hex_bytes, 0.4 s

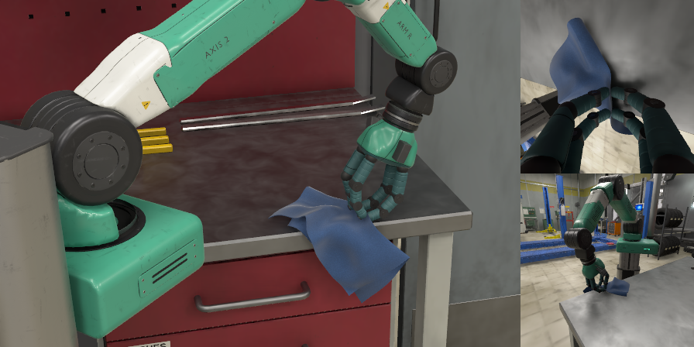R 142 631 1270, -41 90 -12, 87 43 25, 0, tips 18 -3 146, 18 12 145, -18 13 145, -18 -2 145. Camera 1533, -1 41 91, 100 3 0

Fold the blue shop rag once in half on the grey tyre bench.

BB483B7F17B581380AFFF800800800800800800800800800800800800
